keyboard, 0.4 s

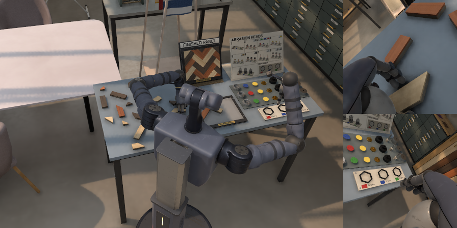R 637 1170 1288, 0 100 0, 52 0 85, 96, tips 15 -12 123, 21 106 124, 4 106 125, -13 107 122, -28 104 102. L 118 1511 1503, 0 100 0, -24 0 97, 48, tips 15 -15 125, 24 -78 126, 7 -78 125, -10 -40 65, -21 -39 59. Base. Camera 1530, 3 72 69, 100 -5 0

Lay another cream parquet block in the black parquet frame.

L> x15 thumb -1 -9 0 index 0 12 0 middle -1 8 0
